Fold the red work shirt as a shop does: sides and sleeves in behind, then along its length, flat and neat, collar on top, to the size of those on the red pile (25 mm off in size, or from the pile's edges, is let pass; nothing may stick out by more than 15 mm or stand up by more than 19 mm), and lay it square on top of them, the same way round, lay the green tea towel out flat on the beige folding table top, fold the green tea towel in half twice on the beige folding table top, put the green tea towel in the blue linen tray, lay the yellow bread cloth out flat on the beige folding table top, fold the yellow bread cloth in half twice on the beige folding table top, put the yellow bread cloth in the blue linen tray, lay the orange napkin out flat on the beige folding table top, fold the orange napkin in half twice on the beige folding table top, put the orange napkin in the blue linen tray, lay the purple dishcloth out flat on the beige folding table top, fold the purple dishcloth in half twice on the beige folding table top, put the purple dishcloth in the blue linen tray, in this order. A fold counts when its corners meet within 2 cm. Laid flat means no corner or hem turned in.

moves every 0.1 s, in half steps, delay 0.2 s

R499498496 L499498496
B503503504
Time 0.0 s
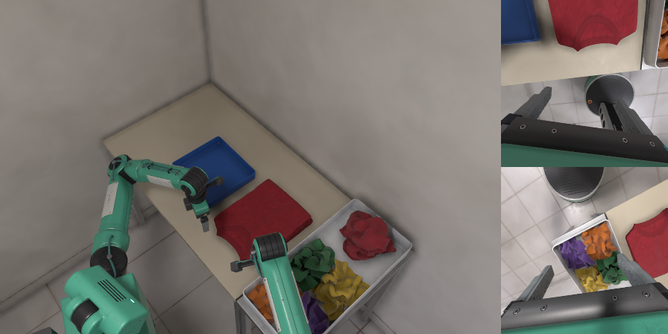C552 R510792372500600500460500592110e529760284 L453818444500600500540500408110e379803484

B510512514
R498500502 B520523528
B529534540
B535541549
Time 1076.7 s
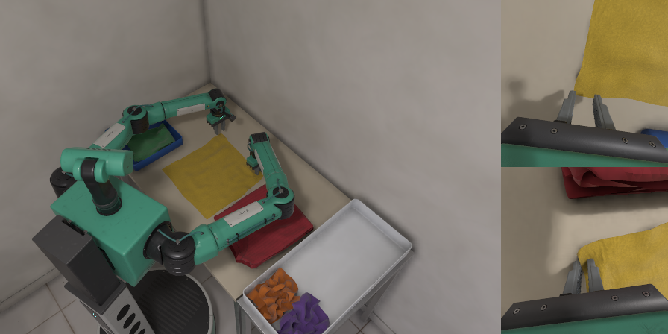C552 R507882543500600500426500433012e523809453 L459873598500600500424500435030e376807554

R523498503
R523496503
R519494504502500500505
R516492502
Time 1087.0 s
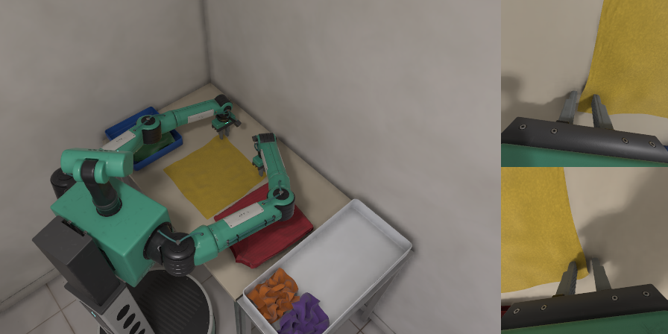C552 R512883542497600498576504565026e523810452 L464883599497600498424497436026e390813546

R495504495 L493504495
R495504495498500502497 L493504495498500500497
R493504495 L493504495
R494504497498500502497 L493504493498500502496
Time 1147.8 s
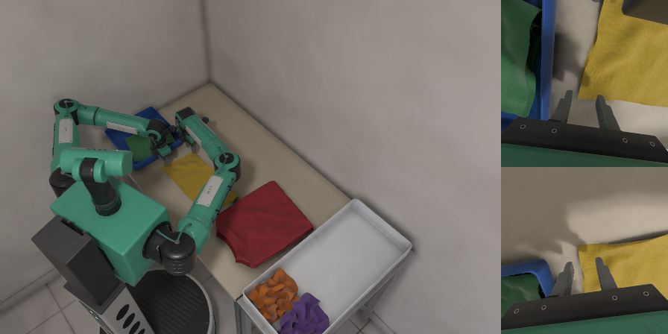C552 R427873570499600501564501424038e476807490 L397872550500600499564500423040e306803560

L499498496
R502498498500500500497
hold
hold
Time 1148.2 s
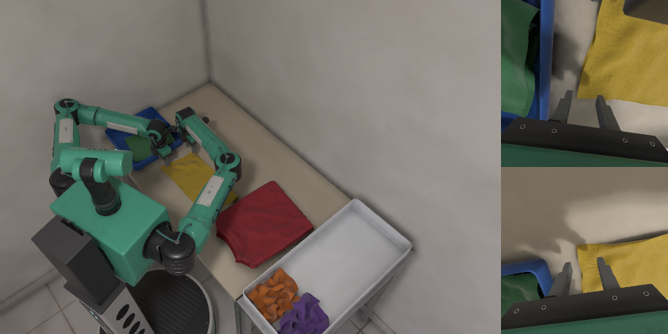C552 R427872570499600501564501424043e476807490 L397872549500600499564499424040e306803560

R503496492500498500500 L500498498500496500503
R508492483500494500497 L499496496500492500496
R518488469500486500507 L499496494500484500500
R525484458500480500496 L501494492502476500497
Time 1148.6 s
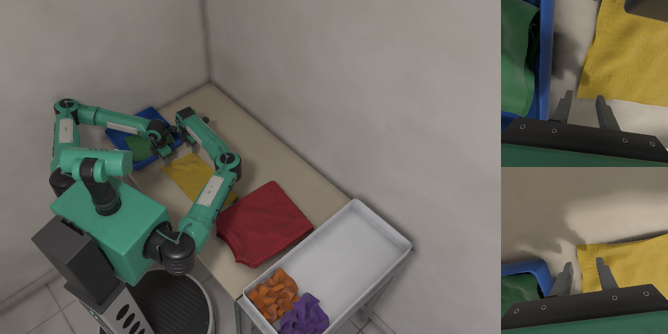C552 R427872569500600501565501424037e478806490 L397872549500600499566499425041e306803559

R533480449500474500500 L499494492502470502500
R536478441500470500496 L497494490500464500496
R538480436498468500500 L497494490500462500500
R535480435498468500497 L497494492500462500497
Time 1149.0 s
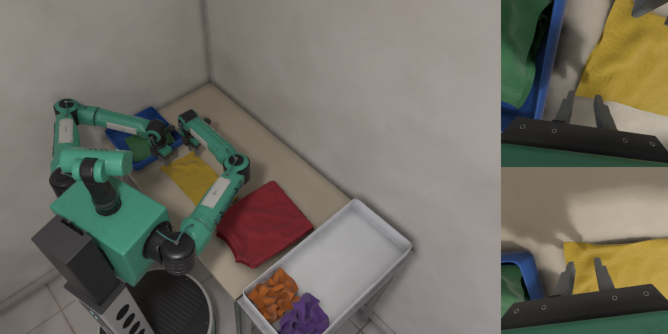C552 R433869560500600501576501435029e490804484 L397871548500600500578500438029e306803559

R532480435500468500500 L499494492500462500500
R529484433500468500500 L499496492500464500500
R525488430498464500500 L499498492500464500500
R523494428498462500500 L499498494500466500500e506498501
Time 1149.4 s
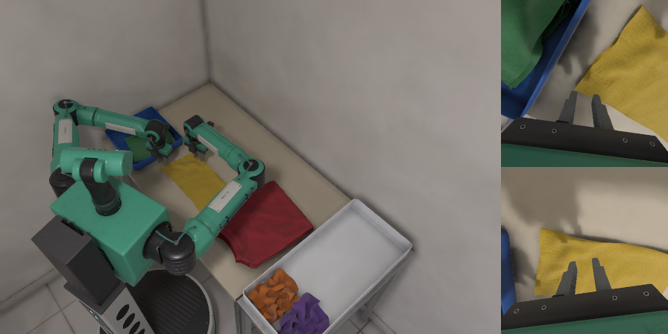C552 R439865549500600501588501452026e500802478 L396871547500600499591500459026e305803559

R518496427498462500500 L499500494500466500500
R514498425498462500500 L501498494500466500500
R512496426500462500500 L499500494500466500500
R512498424500464500500e535492461 L499502496500468500500
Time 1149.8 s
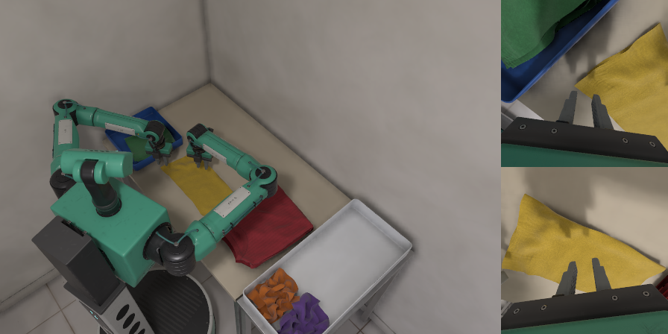C552 R444864534499600500597501477026e510801469 L396871546500600499599500483026e305803559

R512498424500462500500 L499500496500468500500
R512500424498462500500 L501500494500466500500
R512506426498462500500 L501504494500466500500
R509506430500462500500 L501502496500466500500
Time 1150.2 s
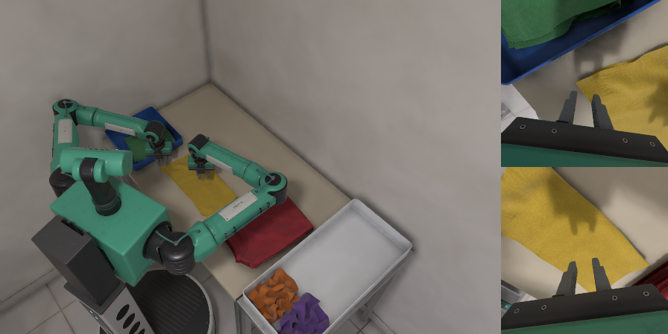C552 R446863519500600501600500505026e518799460 L396871546500600499600500508026e305803559

R503512435500462500500 L501504496500466500500
R499516436498462500500 L501508496500464500500
R494522440498462500500 L501512496502464500500
R490528445500464500500 L501512496502464500500
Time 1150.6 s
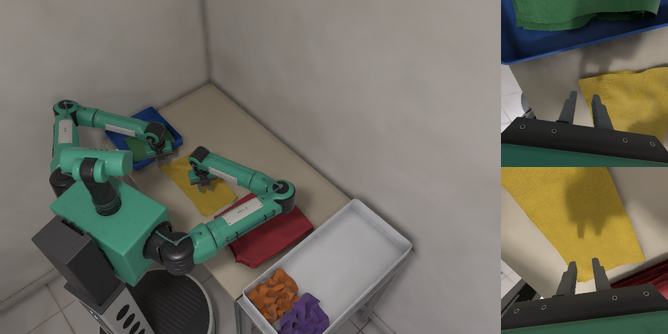C552 R448866505500600500595500532026e524800452 L396872545501600499595500532026e305804559

R488530453500468500500 L501512496500466500500
R489526463500472500500 L502512498500472500500
R492518473500480500500 L500510498500480500500
R496510482500488500500 L500504498500488500500
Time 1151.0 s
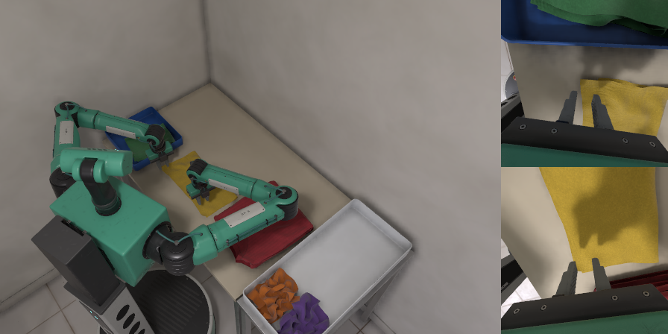C552 R446871494500600500583500555026e526803448 L397875545501600500583500556026e305807559

R497504490500494500500 L500500498500494500500
hold
hold
hold
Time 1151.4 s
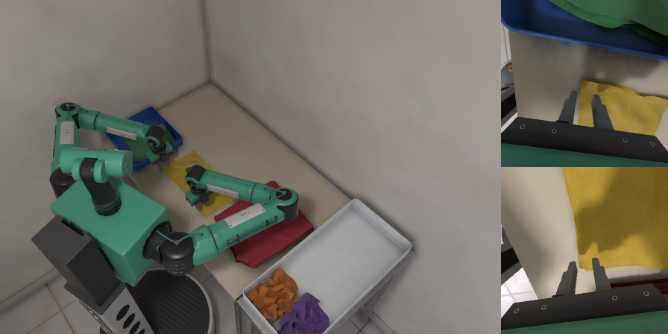C552 R445874490500600500577500564026e526805448 L397877545501600500577500564026e306808559

hold
hold
R500498500
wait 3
R498502498 L500500498
R497506496500500500503 L500504498
R497512496 L498508498
R495516497502500498494 L498510500502500500503
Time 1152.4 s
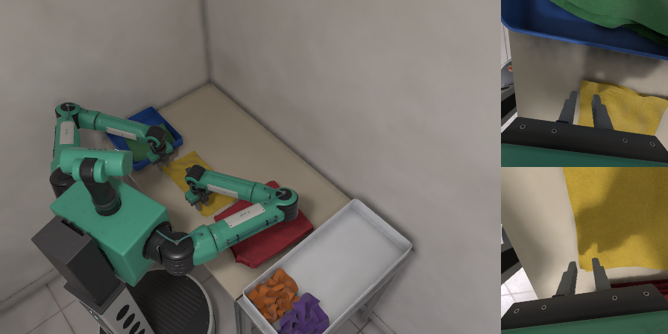C552 R444874490500600500577500564026e526805448 L397877545501600500577500564026e306808559

R495518495e493506509 L496512501502500498500
R495520495502500498500 L496514501502500498495
R495520495502500498500 L496512501
R495518495 L500510500502500498500
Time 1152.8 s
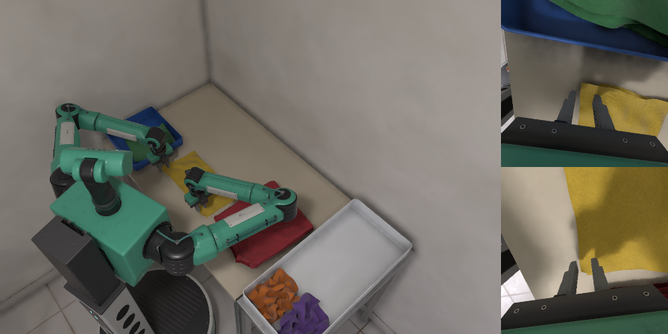C552 R444878489501600500577499564023e525807449 L396879545501600500577499564029e305809559

R495514495502500500500 L500508500
R498508498 L500504498
R500502498
hold
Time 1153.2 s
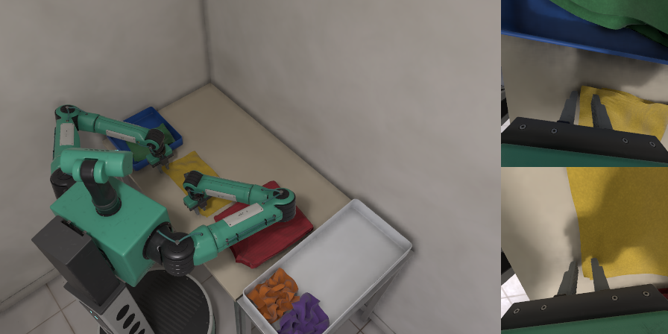C552 R443882489502600501577498564023e525809450 L396882545503600501577497564024e304810558

hold
R500500498 L500500498
R500502498 L500502498
R500504498 L500504498
R500506498 L500506498
